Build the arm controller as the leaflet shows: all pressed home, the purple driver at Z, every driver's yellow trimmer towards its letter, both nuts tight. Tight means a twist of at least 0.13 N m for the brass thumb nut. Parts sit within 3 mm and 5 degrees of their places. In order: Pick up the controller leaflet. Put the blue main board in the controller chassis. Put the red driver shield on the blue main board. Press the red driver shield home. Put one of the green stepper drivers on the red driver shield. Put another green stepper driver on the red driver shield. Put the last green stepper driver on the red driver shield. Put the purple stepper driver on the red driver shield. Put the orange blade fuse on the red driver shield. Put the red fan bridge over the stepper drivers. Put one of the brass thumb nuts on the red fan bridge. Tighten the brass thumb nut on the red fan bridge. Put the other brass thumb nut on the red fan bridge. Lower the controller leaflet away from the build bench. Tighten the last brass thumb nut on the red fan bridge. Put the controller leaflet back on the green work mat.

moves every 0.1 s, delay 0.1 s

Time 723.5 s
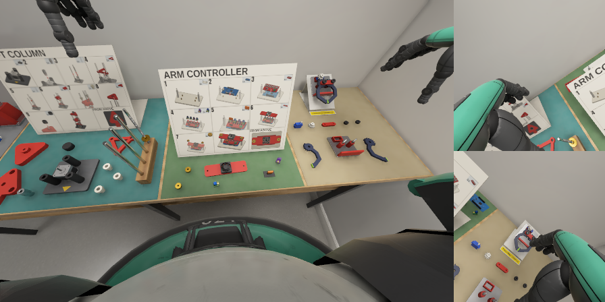C558 R607554332504600504486496599096t515488623i521606624m504606625r487607622l472604602e622507223 L432532335500600499510499401096t515512623i521394624m504394625r487393622l472396602e388544273 E494556

R504499493496505504500
R502499497498503502500
hold
hold
R500499500 L510499507498500499500t500499500i500501500m500501500r500501500l500501500e505493508
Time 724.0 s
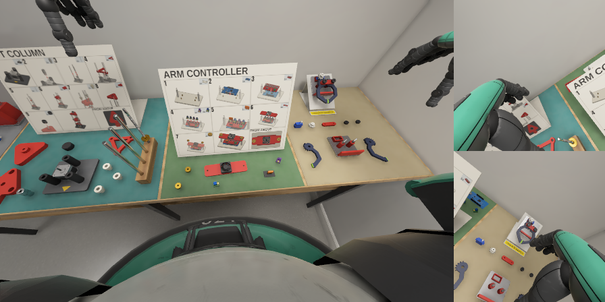C558 R608554330500600500491500600096t515488623i521606624m504606625r487607622l472604602e621506222 L432532335500600499510499401096t515512623i521394624m504394625r487393622l472396602e388543273 E494556

L522499515495499497500t500494501i500506501m500507500r500507500l500505503e511486516
L534499523492499495500t500489501i500511501m500512500r500512500l500508504e516478522
R501501500 L542500528491499494500t500485501i500514501m500512500r500512500e521473525
L545501530490498493500t500487500i500512500m500512500r500512500l500507503e526471526
L545500531490498493500t500495500i500501500m500502500r500506500l500506503e529469524
